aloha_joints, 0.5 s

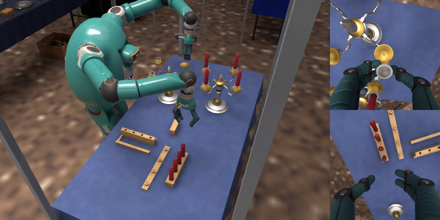R joints 77 77 -61 82 -86 94 52, 498 -412 1011, 0 0 -100, -87 49 0, 43, tips 0 -31 145, 12 30 147, -12 30 146. L joints 100 56 -80 98 -77 86 143, 463 141 1021, -1 -2 -100, 16 99 -2, 19, tips 0 19 144, 12 -17 146, -12 -17 146. Torso joints 486. Base. Camera 550 -1329 1883, -12 74 -66, 99 14 -2
[1.738, 0.979, -1.398, 1.702, -1.346, 1.496, 2.488, 0.15, 0.000, 0.019, 0.144, 0.012, -0.017, 0.146, -0.012, -0.017, 0.146, 1.348, 1.345, -1.068, 1.435, -1.492, 1.633, 0.915, 0.34, 0.000, -0.031, 0.145, 0.012, 0.030, 0.147, -0.012, 0.030, 0.146, 0.486, 0.000, 0.000, 0.000]

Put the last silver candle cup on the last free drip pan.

[1.733, 0.973, -1.398, 1.707, -1.349, 1.484, 2.505, 0.03, 0.000, -0.003, 0.134, 0.012, 0.002, 0.139, -0.012, 0.001, 0.139, 1.347, 1.344, -1.068, 1.433, -1.492, 1.632, 0.914, 0.35, 0.000, -0.030, 0.145, 0.012, 0.031, 0.147, -0.012, 0.030, 0.146, 0.486, 0.000, 0.000, 0.000]
